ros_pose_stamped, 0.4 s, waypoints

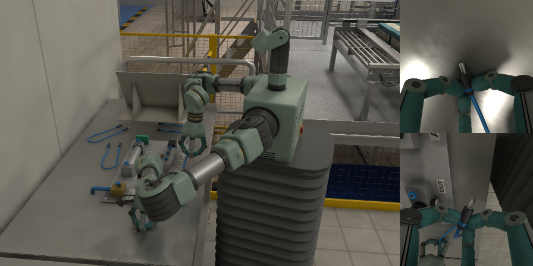R 321 48 131, 3 16 -99, -97 26 2, 7, tips 0 -16 132, 5 7 130, -7 7 130. L 377 361 0, 5 21 -98, 97 -22 0, 9, tips 0 16 132, 6 -8 130, -9 -8 129. Base. Camera -172 1264 912, 31 -83 -46, -93 -36 0
right_pose: {position: {x: 0.3211, y: 0.0485, z: 0.1308}, orientation: {x: -0.607, y: 0.791, z: 0.057, w: 0.060}}
right_gripper: {position: 0.0070}
right_thumb: {thumb_x: 0.0000, thumb_y: -0.0162, thumb_z: 0.1322}
right_index: {index_x: 0.0052, index_y: 0.0069, index_z: 0.1303}
right_middle: {middle_x: -0.0067, middle_y: 0.0070, middle_z: 0.1299}
left_pose: {position: {x: 0.3767, y: 0.3613, z: -0.0004}, orientation: {x: -0.778, y: -0.619, z: -0.085, w: 0.068}}
left_gripper: {position: 0.0093}
left_thumb: {thumb_x: 0.0000, thumb_y: 0.0159, thumb_z: 0.1317}
left_index: {index_x: 0.0062, index_y: -0.0082, index_z: 0.1297}
left_middle: {middle_x: -0.0086, middle_y: -0.0080, middle_z: 0.1290}
base: {forward: 0.0000, left: 0.0000, turn_left: 0.000}

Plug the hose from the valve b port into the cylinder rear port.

right_pose: {position: {x: 0.3252, y: 0.0470, z: 0.1326}, orientation: {x: -0.603, y: 0.793, z: 0.054, w: 0.069}}
right_gripper: {position: 0.0000}
right_thumb: {thumb_x: 0.0000, thumb_y: 0.0038, thumb_z: 0.1192}
right_index: {index_x: -0.0058, index_y: -0.0090, index_z: 0.1133}
right_middle: {middle_x: 0.0044, middle_y: -0.0109, middle_z: 0.1149}
left_pose: {position: {x: 0.3766, y: 0.3622, z: 0.0031}, orientation: {x: -0.778, y: -0.619, z: -0.087, w: 0.068}}
left_gripper: {position: 0.0000}
left_thumb: {thumb_x: 0.0000, thumb_y: -0.0021, thumb_z: 0.1210}
left_index: {index_x: -0.0079, index_y: 0.0048, index_z: 0.1149}
left_middle: {middle_x: 0.0076, middle_y: 0.0041, middle_z: 0.1154}
base: {forward: 0.0000, left: -0.0001, turn_left: 0.000}
